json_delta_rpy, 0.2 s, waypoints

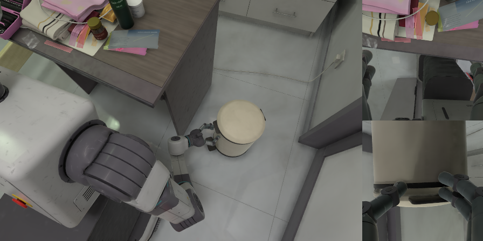R 482 -364 345, 67 -61 -42, 67 74 0, 42, tips 0 -30 145, 12 29 147, -12 30 147. L 500 190 1103, 0 0 -100, 0 -100 0, 126, tips 0 75 145, 12 -74 147, -12 -74 147. Camera 138 -417 1402, 30 22 -93, 39 -92 -9

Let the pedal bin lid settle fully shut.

{"right": {"position": {"x": -0.4, "y": 0.6, "z": -4.4}, "rotation": {"roll": 0.1, "pitch": 0.0, "yaw": 0.0}, "thumb": {"thumb_x": 0.0, "thumb_y": 0.2, "thumb_z": 0.0}, "index": {"index_x": 0.0, "index_y": 0.4, "index_z": -0.3}, "middle": {"middle_x": 0.0, "middle_y": -1.0, "middle_z": 0.0}}, "left": {"position": {"x": -0.1, "y": -0.1, "z": 0.0}}}
